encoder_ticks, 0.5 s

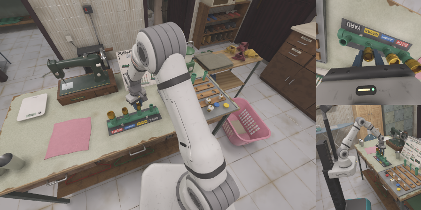R joints -31 40 104 0 37 -14, 516 279 138, 0 0 -100, -71 70 0, 31. Torso joints 580. Camera -1 151 805, 62 1 -78, 1 -100 0
1690,2498,3228,2046,2469,1890,31,580

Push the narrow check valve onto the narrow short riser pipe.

1692,2518,3227,2045,2452,1888,21,580
